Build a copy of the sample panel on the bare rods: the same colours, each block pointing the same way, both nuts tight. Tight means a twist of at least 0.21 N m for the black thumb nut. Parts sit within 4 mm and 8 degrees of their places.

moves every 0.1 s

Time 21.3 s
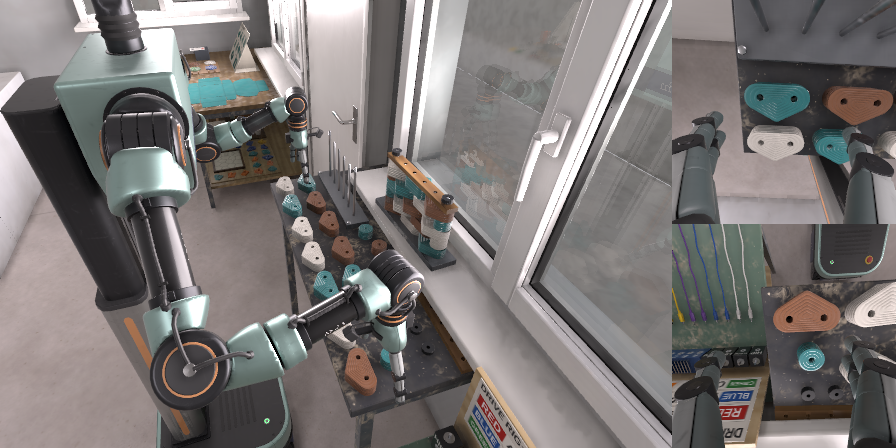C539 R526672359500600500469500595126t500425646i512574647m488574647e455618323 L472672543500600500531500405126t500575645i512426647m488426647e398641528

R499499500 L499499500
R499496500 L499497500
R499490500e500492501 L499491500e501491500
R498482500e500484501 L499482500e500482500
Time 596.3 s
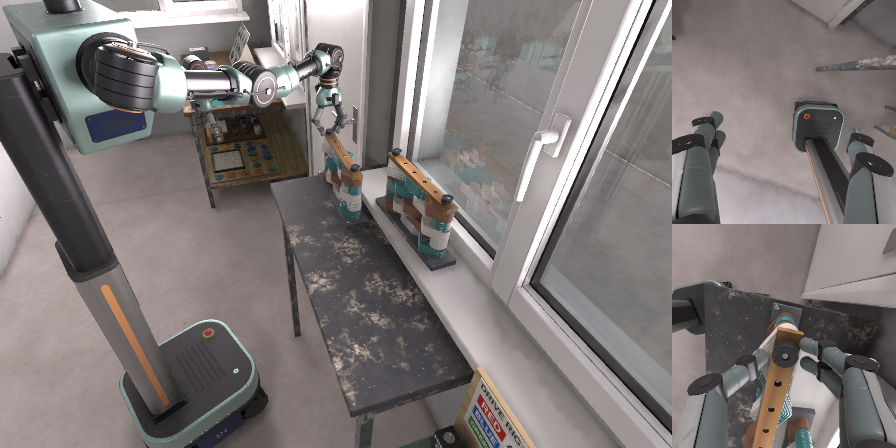C539 R496644558500600500578500563034t500474645i512525646m488525646e450584493 L382663593500600500566500425126t500575645i512426647m488426647e320632551

R499499497500446500500
R500499497500446500500
R500499497500446500500
R500498497500446500500
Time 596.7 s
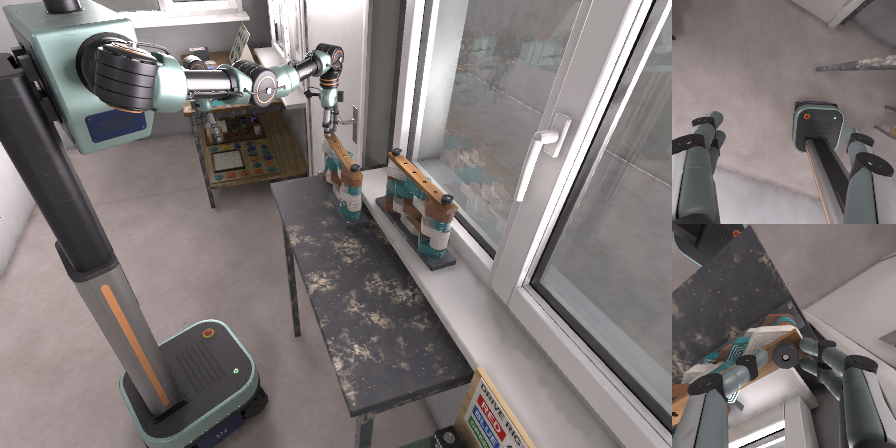C539 R497644558500600499510501599034t500474645i512525646m488525646e450583493 L382663593500600500566500425126t500575645i512426647m488426647e320632551

R499498497500446500500
R499498497500446500500
R499499497500446500500
R500498497501446500500
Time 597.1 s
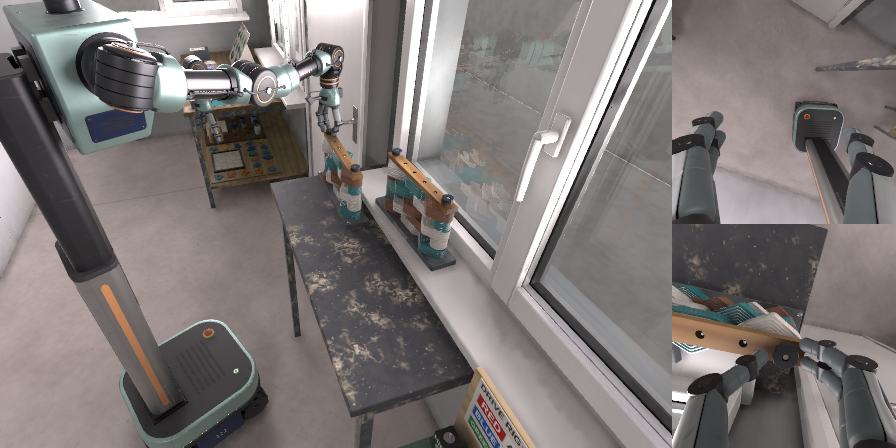C539 R497644558500600500437500578034t500474645i512525646m488525646e450583493 L382663593500600500566500425126t500575645i512426647m488426647e320632551

R500499497500446500500
R499499498500446500500
R499499499500446500500
R499499498500446500500
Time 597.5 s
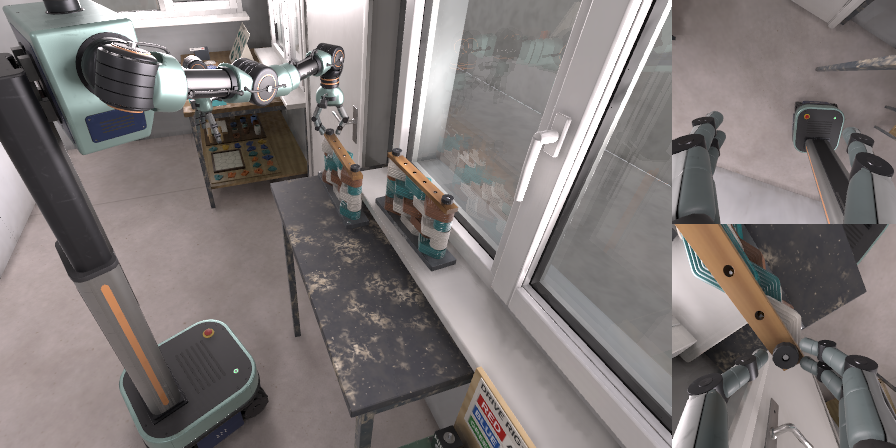C539 R497644559500600500401500510034t500474645i512525646m488525646e451582493 L382663593500600500566500425126t500575645i512426647m488426647e320632551

R499499497500446500500
R499499497500451500500
R499499498500461500500
R499498498500475500500
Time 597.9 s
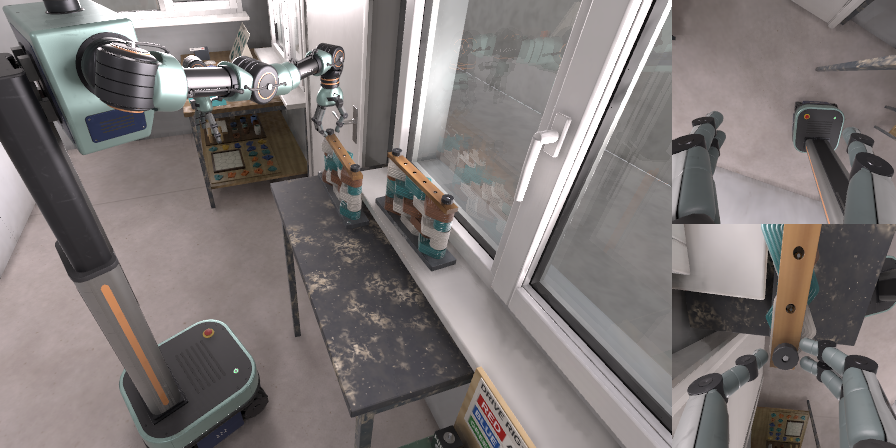C539 R497644559500600500414500448034t500474645i512525646m488525646e451581493 L382663593500600500566500425126t500575645i512426647m488426647e320632551

R499498498500488500500
hold
hold
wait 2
Rt500504500i500496500m500496500
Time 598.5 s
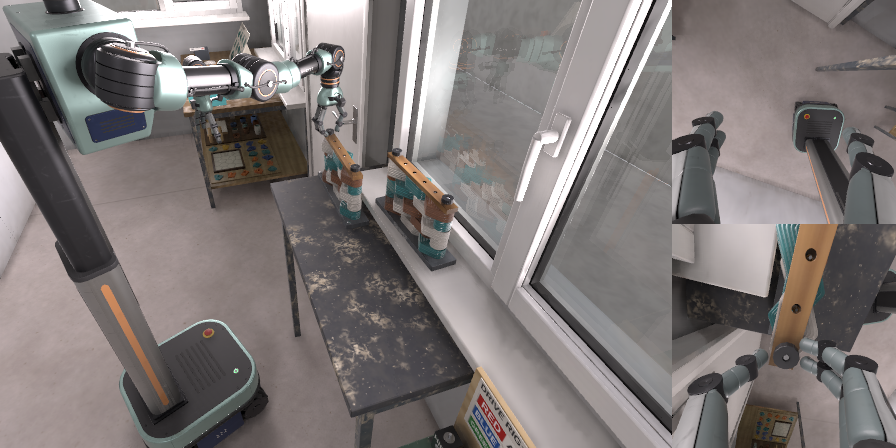C539 R497644559500600499417500444034t500474645i512525646m488525646e451579493 L382663593500600500566500425126t500575645i512426647m488426647e320632551

Ri500495500m500495500
Rt500504500
Rt500504500i500495500m500495500
Rt500504500i500495500m500495500
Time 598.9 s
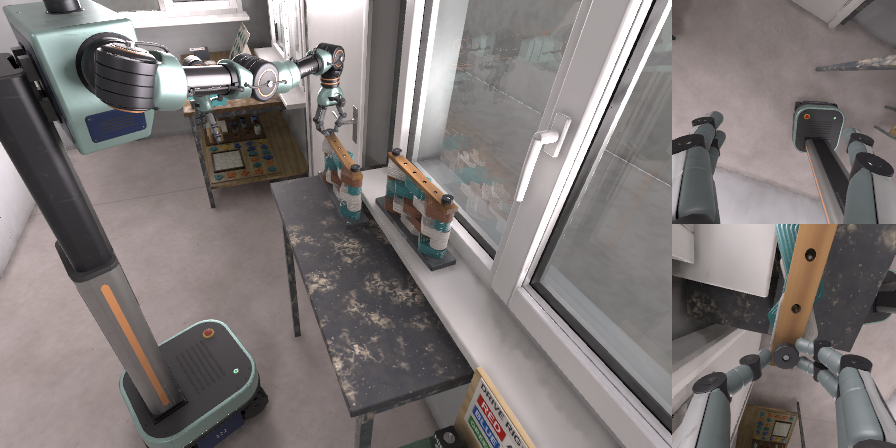C539 R497644559500600499417500444025t500479645i512520647m488521647e451579493 L382663593500600500566500425126t500575645i512426647m488426647e320632551

Rt500504500i500495500m500501500
R499499497501501500500t500504499i500497499m500496499
R499499497501509500500t500514495i500490496m500488496
R498500497500519500500t500518492i500486494m500484494
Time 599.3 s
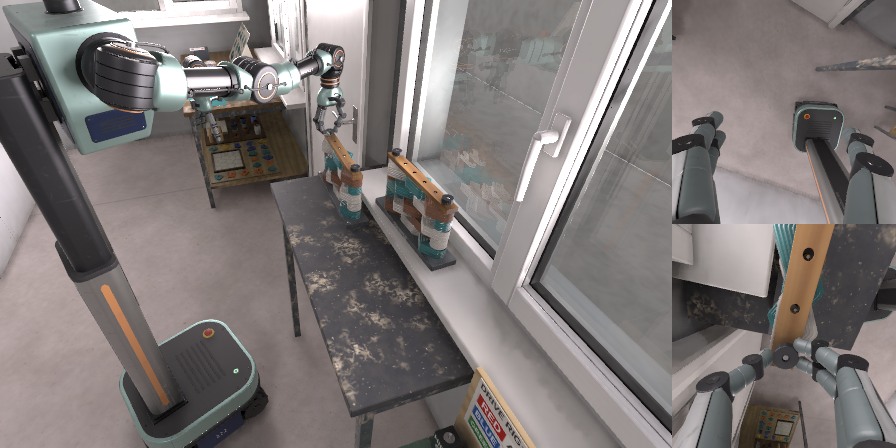C539 R497644559500600500416500445022t500480645i512518647m488520647e451581493 L382663593500600500566500425126t500575645i512426647m488426647e320632551

R498499497500524500500
R499498497500523500500t500518493i500486496m500484495
R499498497500523500500i500486495
R498498497500524500500t500518492
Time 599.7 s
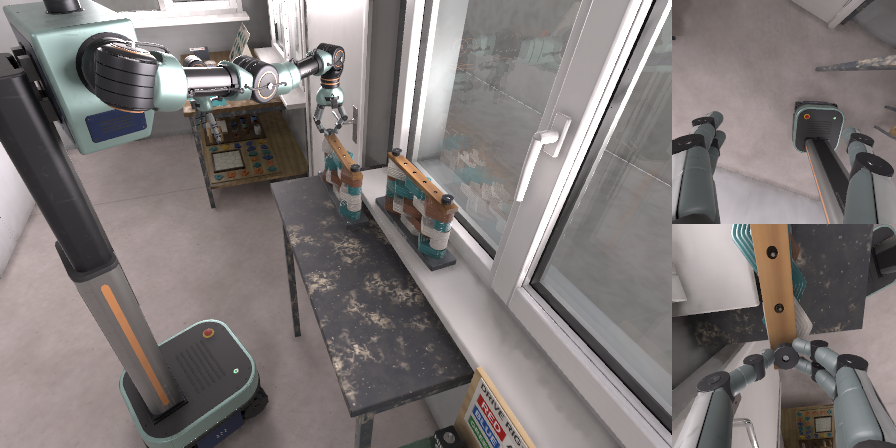C539 R497644559500600500402500480019t500482645i512517646m488519646e451580493 L382663593500600500566500425126t500575645i512426647m488426647e320632551

R498498497500524500500i500485494m500484494
R498499497500524500500t500519492m500483494
R498498497500524500500t500520491i500485494
R498498497501524499500i500484494
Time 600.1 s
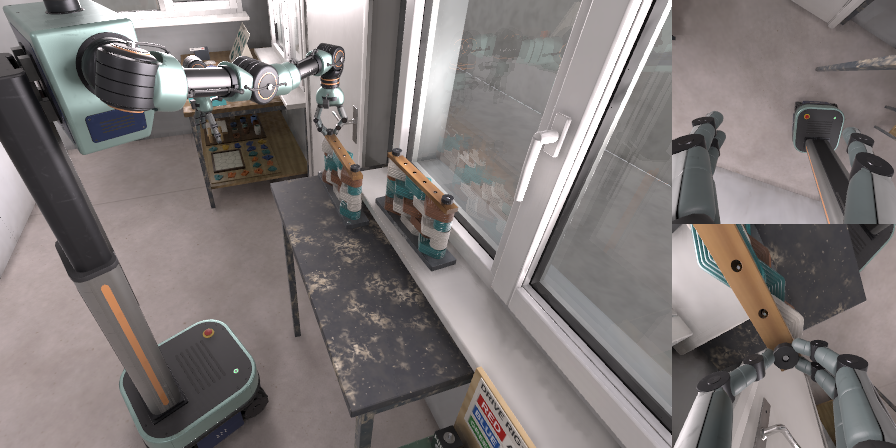C539 R497644558500600499401500510018t500482645i512517646m488519647e451581493 L382663593500600500566500425126t500575645i512426647m488426647e320632551

R498498497500524499500m500482493
R499498497500523500500t500521490
R499498497500523500500i500484494
R499499497500524500500t500522490m500481493
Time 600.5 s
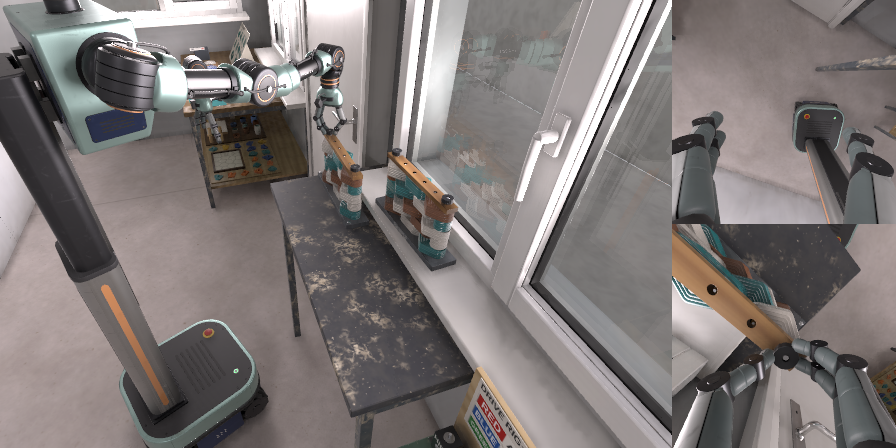C539 R497644558500600500412500547018t500482645i512517646m488518646e451582493 L382663593500600500566500425126t500575645i512426647m488426647e320632551

R499499497500525500500t500523489i500482493m500480492
R499499497500524500500t500524488
R499499497500523500500i500481492m500479492
R499498497500524500500
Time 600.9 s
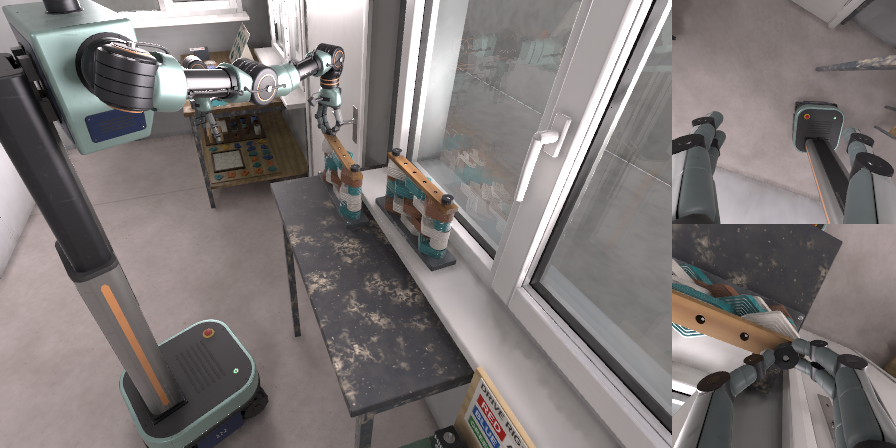C539 R497644558500600499430500572018t500482645i512517646m488518646e451582493 L382663593500600500566500425126t500575645i512426647m488426647e320632551

R498498497500524500500
R498499497500524499500
R499498497500524499500
R499498497500524500500
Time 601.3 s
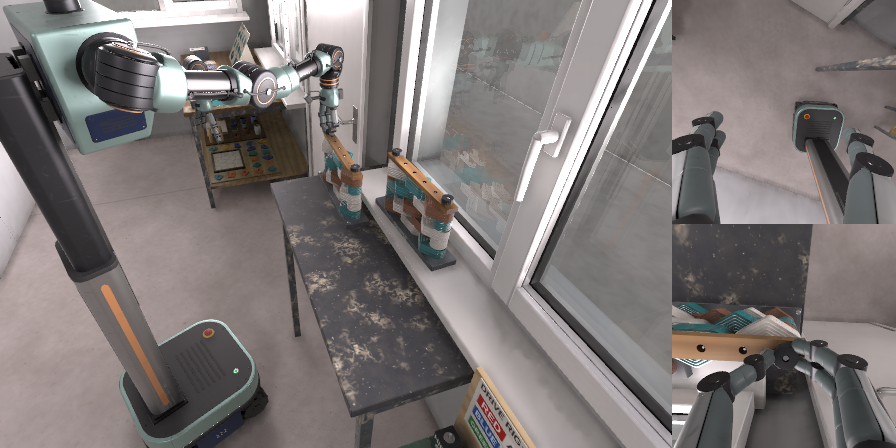C539 R497644558500600500463500593018t500482645i512517646m488518646e450584493 L382663594500600500566500425126t500575645i512426647m488426647e320632551

R499498497500524500500
R499498497500524500500
R499498497500524500500
R499498497500524500500
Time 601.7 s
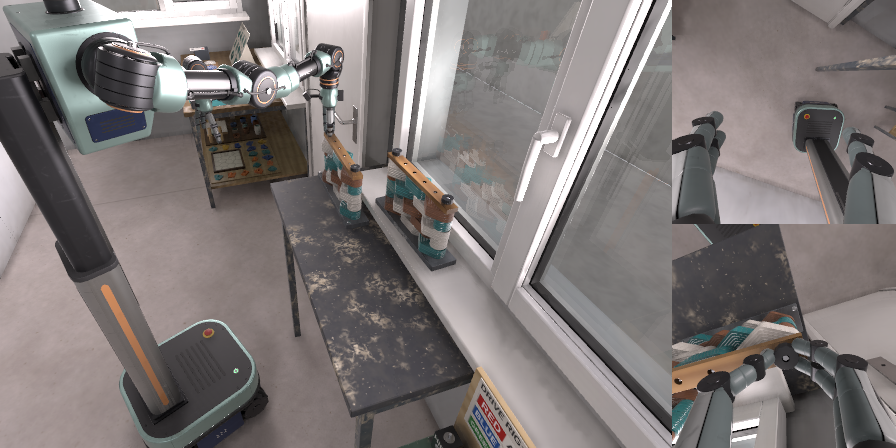C539 R496644558500600499493501600018t500482645i512517646m488518646e450583493 L382664594500600500566500425126t500575645i512426647m488426647e320632551

R499498497500523499500
R499498497500524499500
R499498497500524500500
R499498497500524500500
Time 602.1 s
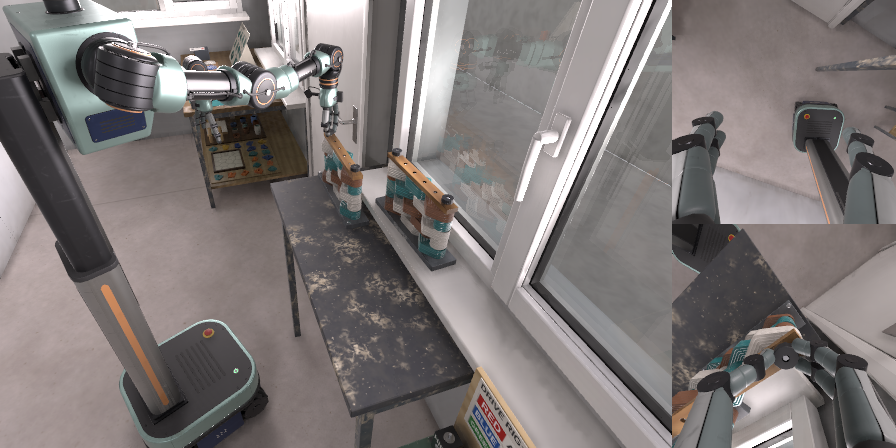C539 R496644558500600499532500595018t500482645i512517646m488518646e450584493 L382664594500600500566500425126t500575645i512426647m488426647e320632551

R499498497500524500500
R498498497500524500500
R499498497500524500500
R499498497500524500500
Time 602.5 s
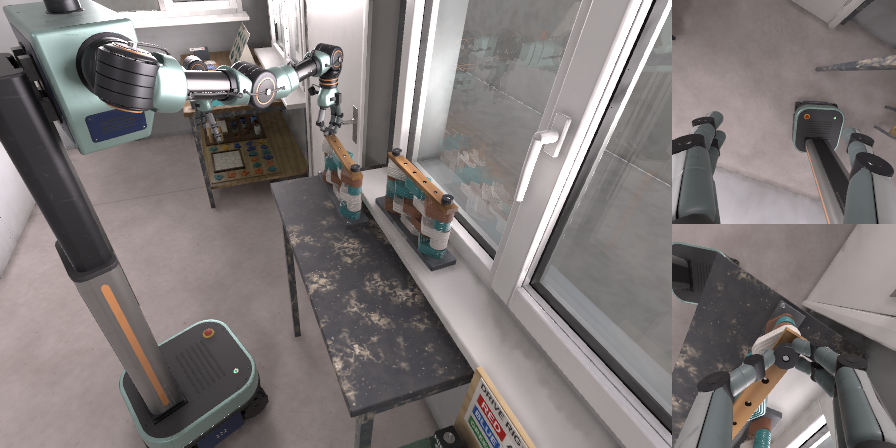C539 R496644558500600499559500581018t500482645i512517646m488518647e450584493 L382664594500600500566500425126t500575645i512426647m488426647e320632551

R499498497500524500500
R499498497501524500500
R499498497501524500500
R499498497500524500500
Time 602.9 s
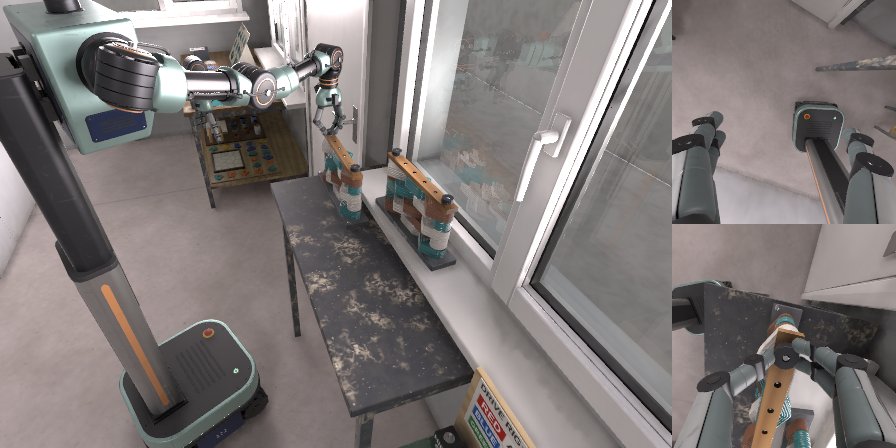C539 R496644558500600500585500553018t500482645i512516646m488518646e450584493 L382664594500600500566500425126t500575645i512426647m488426647e320632551

R499498497500524500500
R499498496500523500500
R500498496500518500500
R500498496500512500500
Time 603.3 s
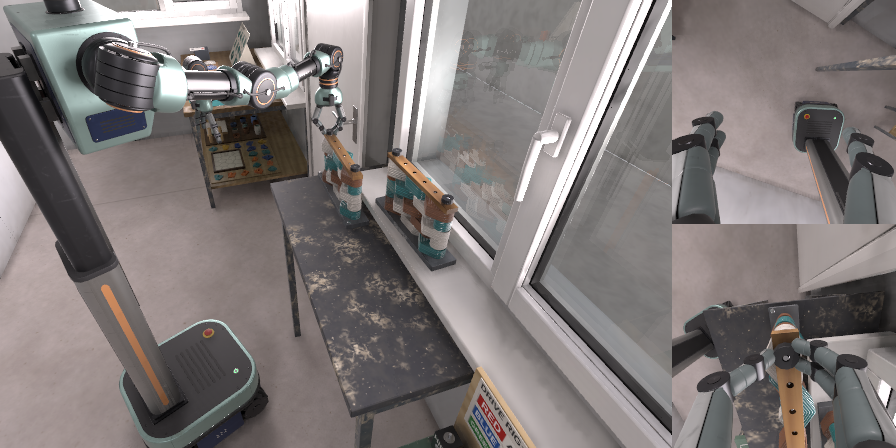C539 R496644559500600500597500524017t500482645i512516646m488518646e450584493 L382664594500600500566500425126t500575645i512426647m488426647e320632551

R499498496500509500500
R499498496500500500500
hold
hold
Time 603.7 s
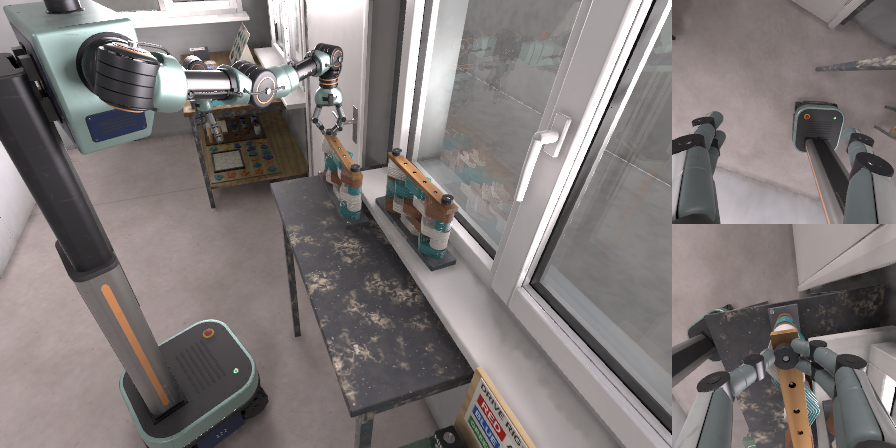C539 R496644559500600500598500521017t500482645i512516646m488518647e450583493 L382664594500600500566500425126t500575645i512426647m488426647e320632551

hold
hold
R499499496500503500500
R499499496500505500500
R499498496500506500500
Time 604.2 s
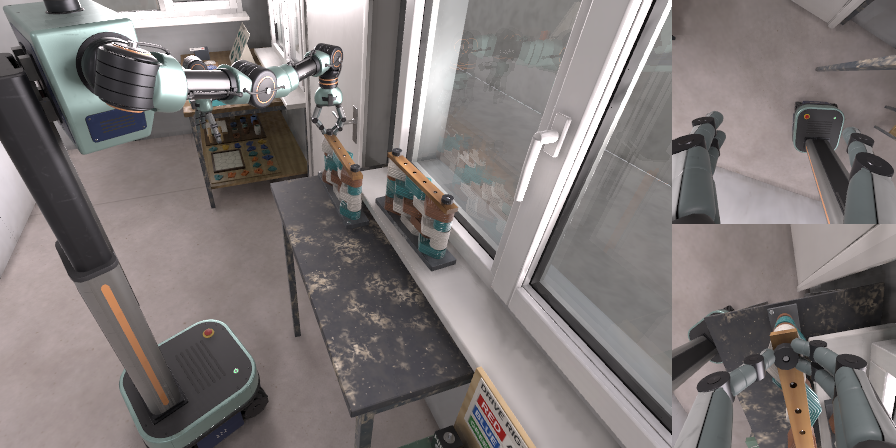C539 R496644559500600500598500518017t500483645i512516646m488518647e450583493 L382664594500600500566500425126t500575645i512426647m488426647e320632551

R499498496500507500500
R499499496500508500500
R499499496500508500500i500483493m500478490
R499499495500507500500
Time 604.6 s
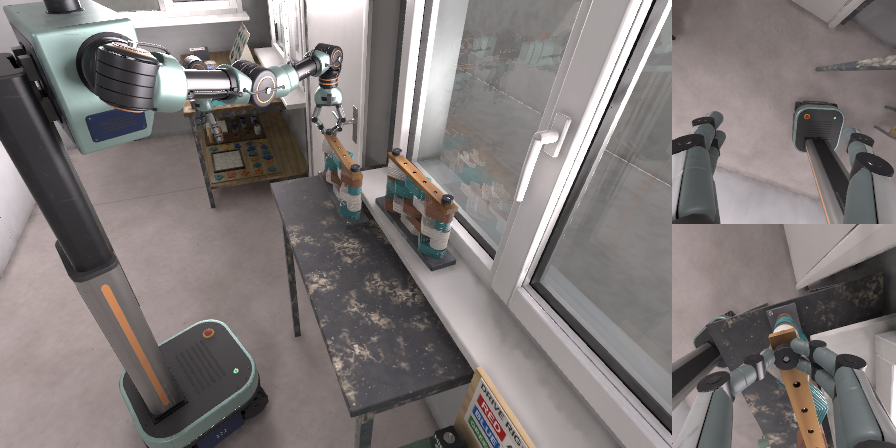C539 R496644559500600500600500508017t500482645i512515646m488519647e450583493 L382664594500600500566500425126t500575645i512426647m488426647e320632551

R500499495500507500500
R500499495500508500500
R500499495500508500500
hold
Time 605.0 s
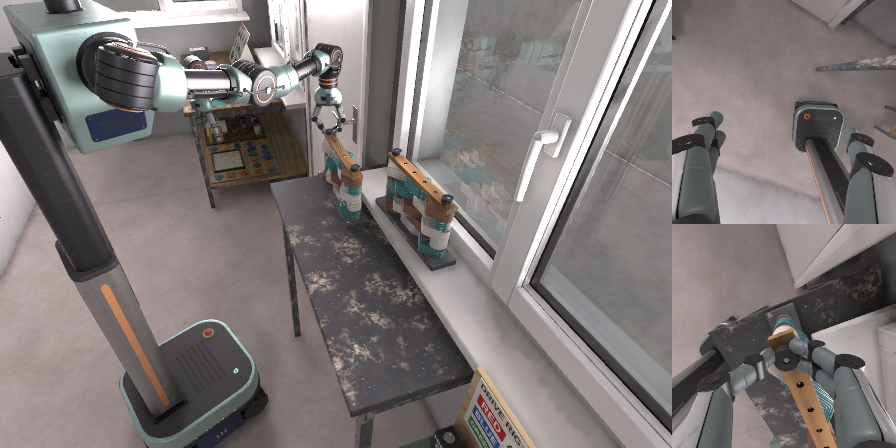C539 R496644559500600500600500499017t500483645i512513646m488520647e450583493 L382664594500600500566500425126t500575645i512426647m488426647e320632551

Ri500487494m500476490
R499498493500501501500
hold
hold
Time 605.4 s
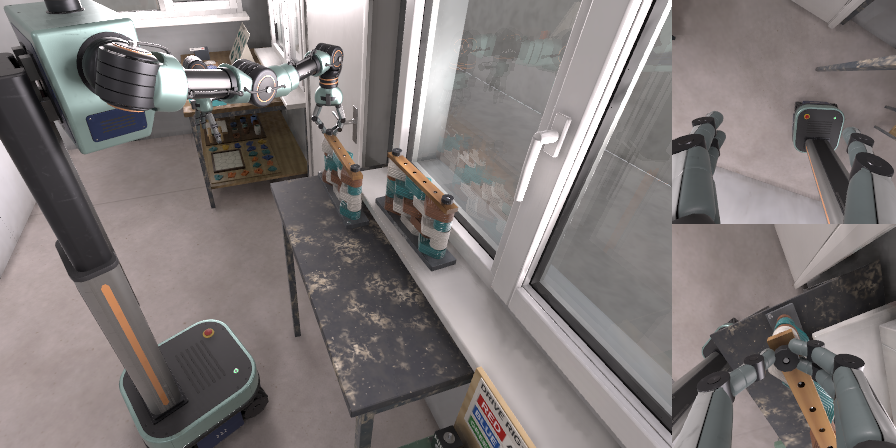C539 R496644559500600500600500497016t500483645i512513645m488519647e450583493 L382664594500600500566500425126t500575645i512426647m488426647e320632551

R498498496500500500500
hold
hold
hold
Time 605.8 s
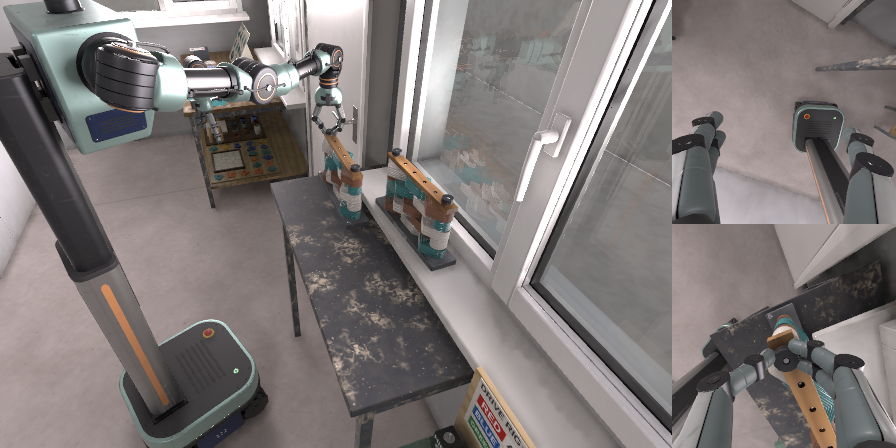C539 R496644560500600500600500497016t500483645i512513645m488520647e450582493 L382664593500600500566500425126t500575645i512426647m488426647e320632551

R498498496
hold
hold
hold
hold
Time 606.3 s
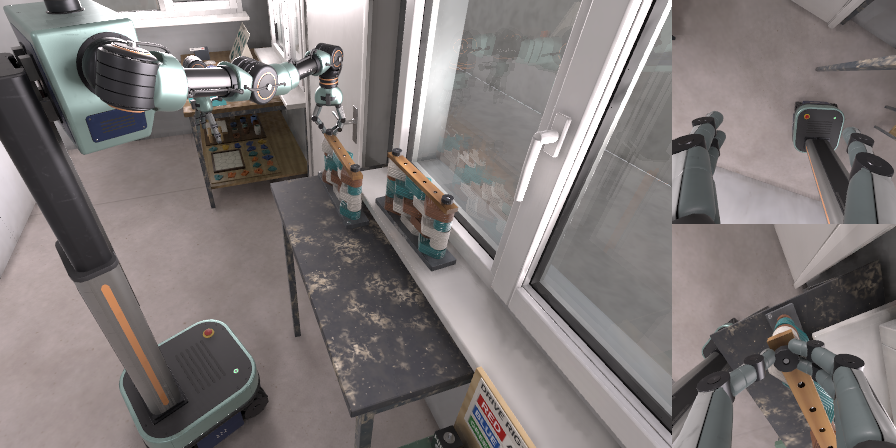C539 R496644560500600500600500496018t500482645i512514646m488521647e450581493 L382664594500600500566500425126t500575645i512426647m488426647e320632551

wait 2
Ri500488495
hold
Rt500514494i500493497m500486495
Rt500501500i500499500m500498500
Rt500499500i500501500m500501500
Rt500498500i500502500m500502500
Rt500497499i500503499m500503499
Rt500494500i500508500m500504500
Ri500510501m500504500
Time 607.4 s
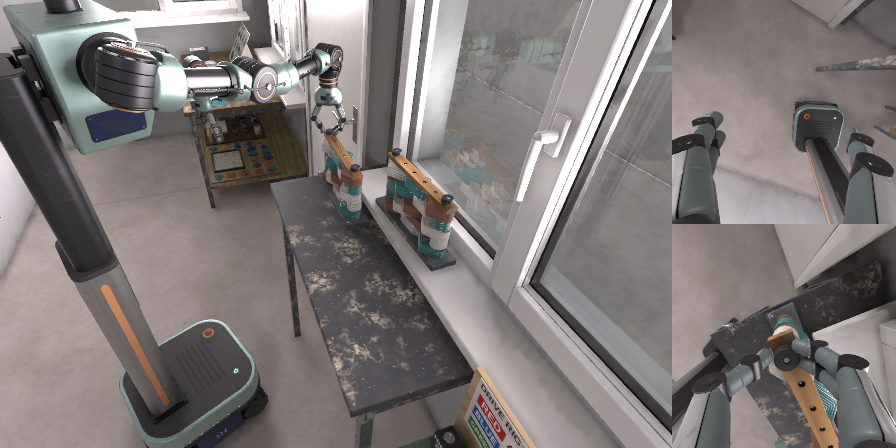C539 R496644559500600500600500497026t500478645i512518645m488524647e450581494 L382664594500600500566500425126t500575645i512426647m488426647e320632551

R499499497i500509501m500501500
Ri500504501
Ri500501500
hold
Rt500499501
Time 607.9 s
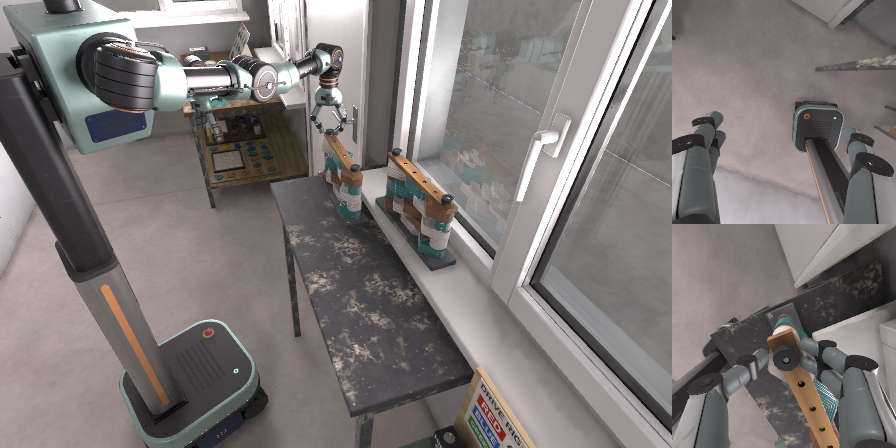C539 R496644559500600500600500497034t500474646i512525646m488525647e451580494 L382663593500600500566500425126t500575645i512426647m488426647e320632551

hold
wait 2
R499498495
R499498492
R500498491
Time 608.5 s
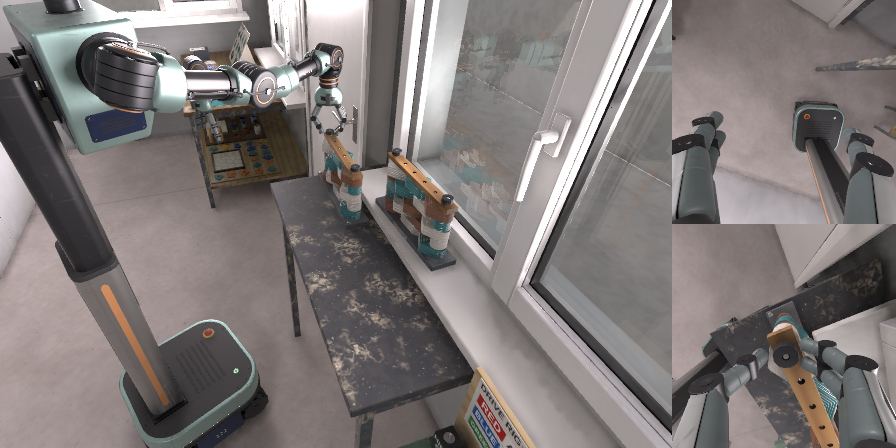C539 R496644558500600500600500497034t500474646i512525646m488525647e450584493 L382664594500600500566500425126t500575645i512426647m488426647e320632551

R500498493
hold
hold
hold
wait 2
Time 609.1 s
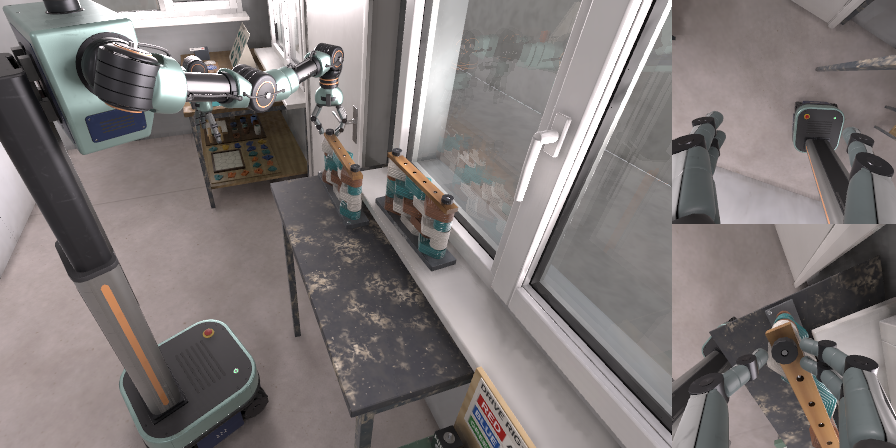C539 R496644557500600500600500497034t500474646i512525646m488525647e450586492 L382664594500600500566500425126t500575645i512426647m488426647e320632551

R499499496
R500499495
hold
hold
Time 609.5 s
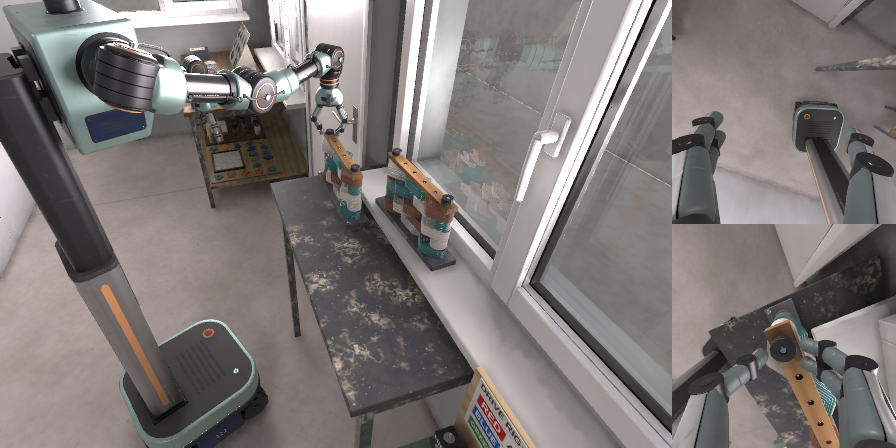C539 R496644557500600500600500497034t500474646i512525646m488525647e450587492 L382663593500600500566500425126t500575645i512426647m488426647e320632551

hold
hold
R498498499
R498498500
R498499500
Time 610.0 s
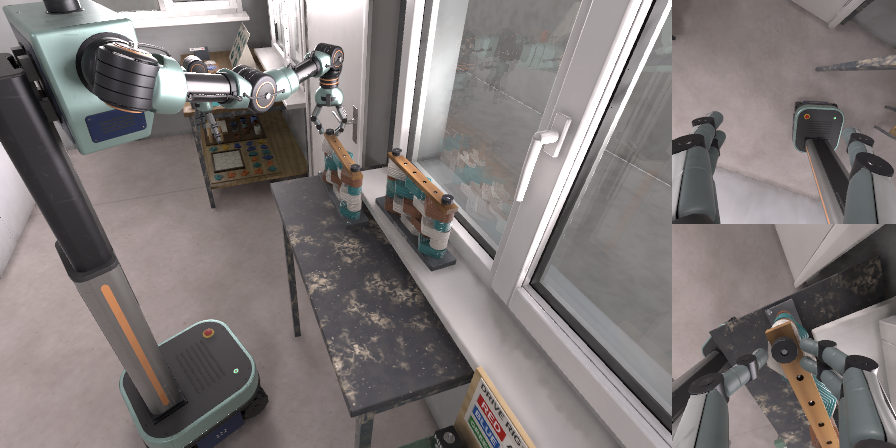C539 R496644557500600500600500497034t500474646i512525646m488525647e450586492 L382663593500600500566500425126t500575645i512426647m488426647e320632551

R498499500
hold
R499498499
hold
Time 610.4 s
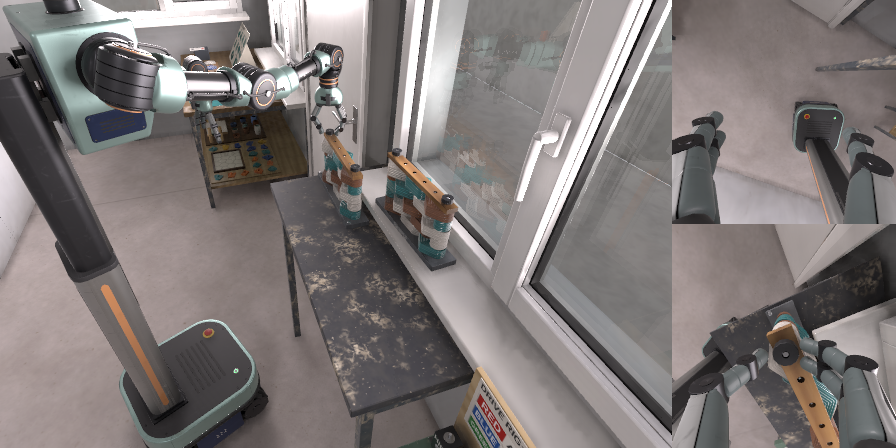C539 R496644558500600500600500497034t500474646i512525646m488525647e450585493 L382663593500600500566500425126t500575645i512426647m488426647e320632551

hold
hold
Rt500506500i500495500m500495500
hold
Rt500506500m500495500
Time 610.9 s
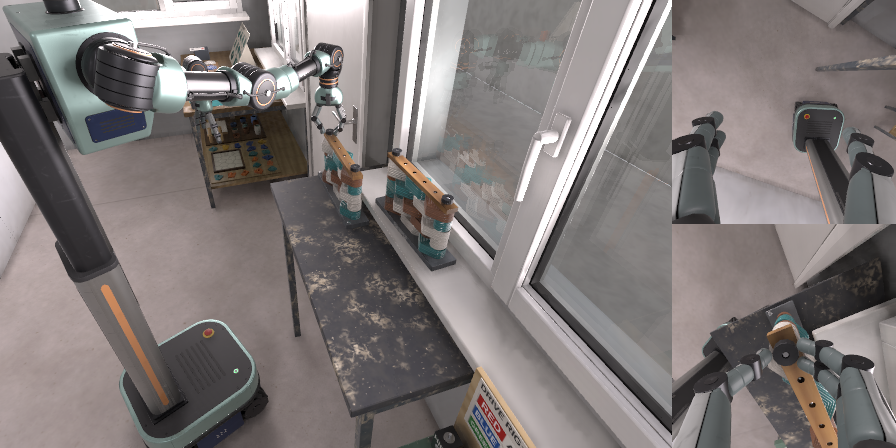C539 R496644558500600500600500497027t500478646i512522646m488522647e450585493 L382663593500600500566500425126t500575645i512426647m488426647e320632551

Rt500506500i500495500m500495500
Rt500506500i500500501m500495500
Rt500501499m500495500
Rt500507497i500495498m500496498
Rt500517493i500486495m500489495
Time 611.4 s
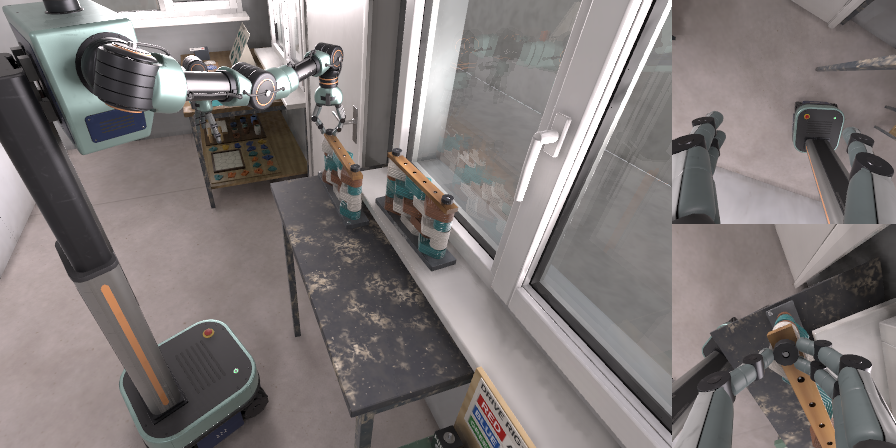C539 R496644558500600500600500497022t500481646i512521647m488518647e450585493 L382663593500600500566500425126t500575645i512426647m488426647e320632551

Rt500521491i500483494m500486494
hold
hold
R500498498500503500500t500520491m500487495
R500498498500506500500i500483494
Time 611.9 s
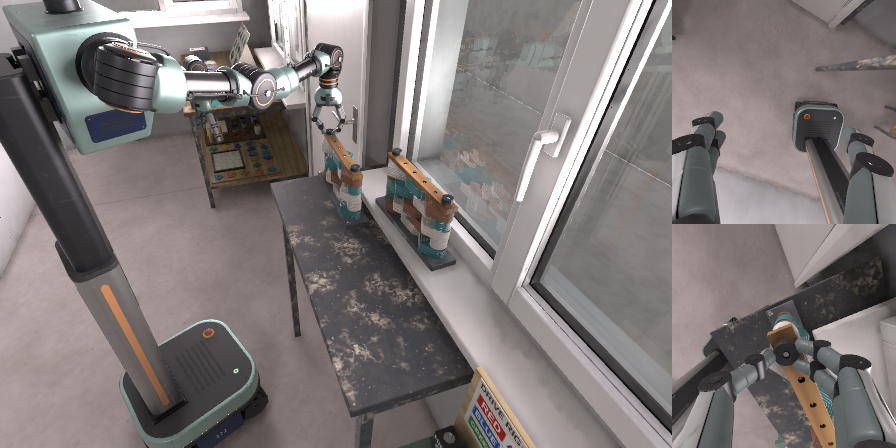C539 R496644558499600500600501495018t500483645i512520646m488517646e450584493 L382663593500600500566500425126t500575645i512426647m488426647e320632551

R499498498500507499500t500522490i500482494m500485495
R499498498500507499500t500524488i500480492m500484494
R500498498500507500500t500526487i500479492m500483493
R500498498501508500500
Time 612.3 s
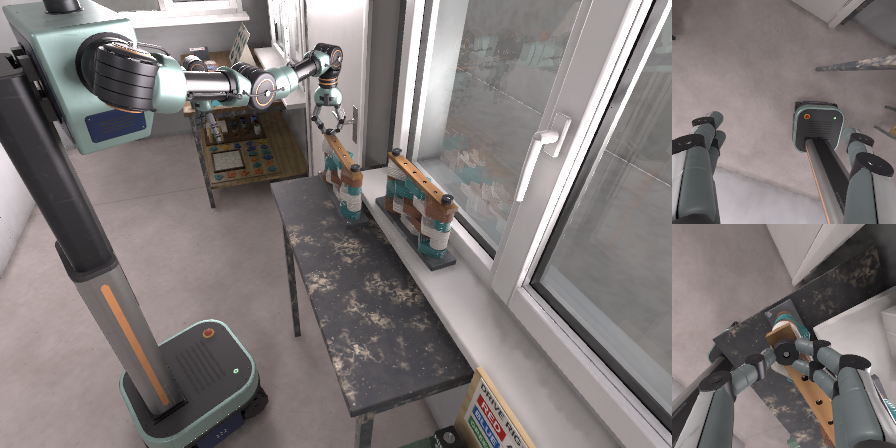C539 R495644558500600499599500486017t500483645i512520646m488516646e450584493 L382663593500600500566500425126t500575645i512426647m488426647e320632551

R500498498501508500500
R501498498500508500500
R501498498500508500500
R500498498500508500500
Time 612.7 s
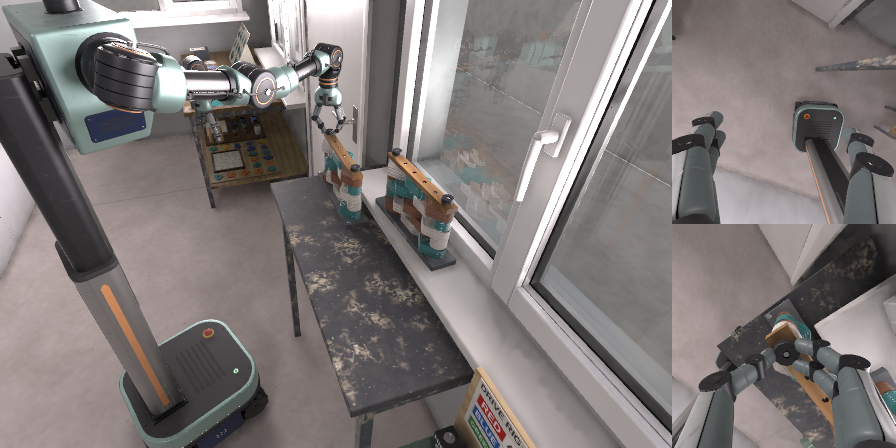C539 R495644558500600500597500476017t500483645i512519646m488516646e450584493 L382663593500600500566500425126t500575645i512426647m488426647e320632551

R500498497500509500500
R501498497500508500500
hold
R500498496500503500500
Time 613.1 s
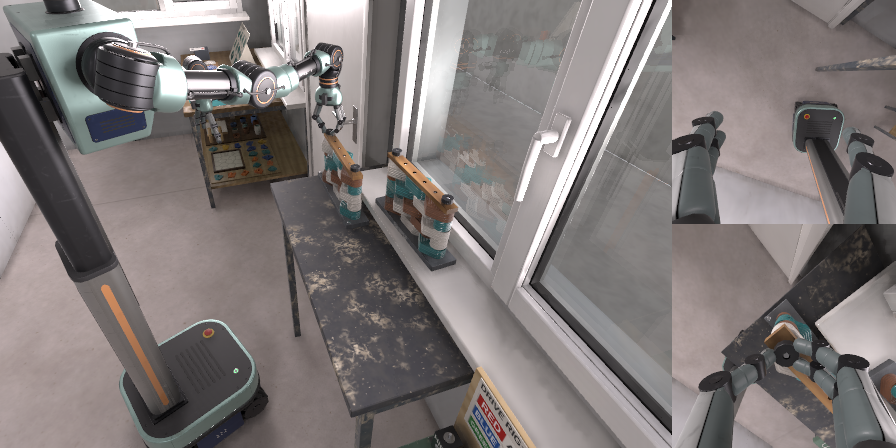C539 R496644559500600500595500467017t500483645i512518646m488517646e450583493 L382664594500600500566500425126t500575645i512426647m488426647e320632551

hold
hold
R500498496500503500500
R500498496500506500500
